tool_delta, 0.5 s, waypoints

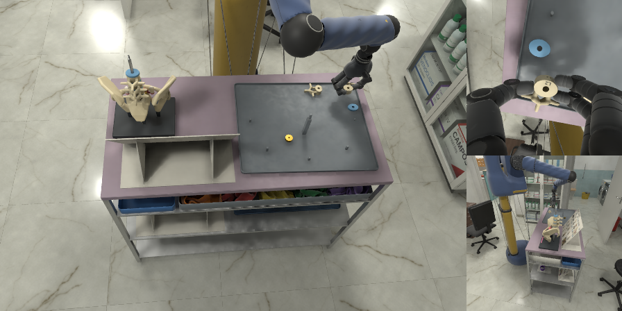R 562 1232 1063, 0 100 0, -96 0 -27, 31, tips 0 -27 158, 15 26 160, -15 27 160. Base. Camera 2159, 5 86 51, 100 -6 0

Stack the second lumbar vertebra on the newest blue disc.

R510656438503498567485t500505498i500494498m500494498 B500500500
